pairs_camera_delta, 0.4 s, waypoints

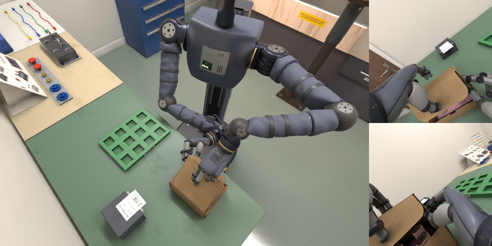R 12 156 856, -35 84 -41, -90 -43 -10, 0, tips 17 35 125, 25 52 126, 6 47 125, -10 43 56, -22 42 51. L 71 188 774, -13 65 75, 69 -49 54, 73, tips 14 -1 124, 23 -89 125, 6 -89 125, -10 -40 66, -22 -39 59. Base. Camera 896, 1 -57 -82

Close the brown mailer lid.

R: position x=+3 y=-2 z=+2 rotation rx=+0.1 ry=-0.5 rz=-0.6 grip=+6 thumb thumb_x=+0 thumb_y=-4 thumb_z=+0 index index_x=+0 index_y=+4 index_z=+0 middle middle_x=+0 middle_y=+4 middle_z=+0 ring ring_x=+0 ring_y=+0 ring_z=+0 little little_x=+1 little_y=-1 little_z=+1 | L: position x=+0 y=+1 z=+0 rotation rx=-0.2 ry=+0.0 rz=+0.1 grip=-5 thumb thumb_x=+0 thumb_y=-5 thumb_z=+0 index index_x=+0 index_y=+0 index_z=+0 ring ring_x=+0 ring_y=+0 ring_z=+0 little little_x=+0 little_y=-1 little_z=-2 | base forward=+0 left=+0 turn_left=+0.0
